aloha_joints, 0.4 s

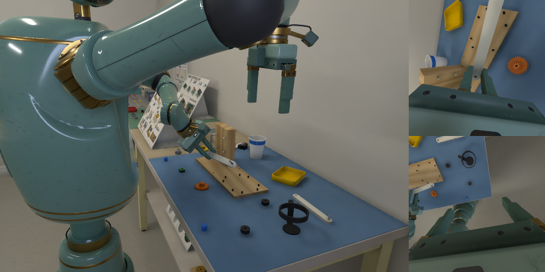R joints 129 60 -105 113 153 -120 94, 392 -286 369, 0 0 -100, 0 -100 0, 110. L joints 78 28 -109 124 56 -106 59, 428 85 111, 66 -1 -75, -74 -16 -65, 19. Torso joints 413. Base. Camera 23 -808 486, 37 88 -30, 92 -39 2
[1.364, 0.490, -1.898, 2.165, 0.982, -1.841, 1.037, 0.17, 2.245, 1.040, -1.828, 1.979, 2.670, -2.100, 1.642, 1.00, 0.413, 0.000, 0.000, 0.000]

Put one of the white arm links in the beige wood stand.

[1.259, 0.795, -2.182, 2.168, 0.064, -1.857, 1.341, 0.09, 2.251, 1.039, -1.829, 1.977, 2.676, -2.106, 1.645, 1.00, 0.412, 0.000, 0.000, 0.000]
